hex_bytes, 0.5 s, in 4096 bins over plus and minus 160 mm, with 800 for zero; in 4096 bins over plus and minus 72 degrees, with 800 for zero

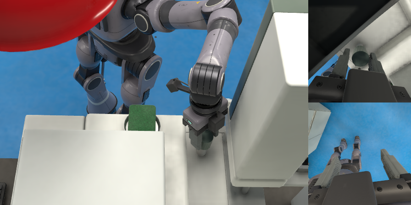R -549 935 1041, 0 100 0, -71 0 71, 94. L 161 945 470, 11 98 -13, -77 0 -64, 45. Camera 2243, 4 86 51, 100 -4 0

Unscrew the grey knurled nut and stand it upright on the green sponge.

8008008008008008000008007FF8007FF7FF7E5FE3
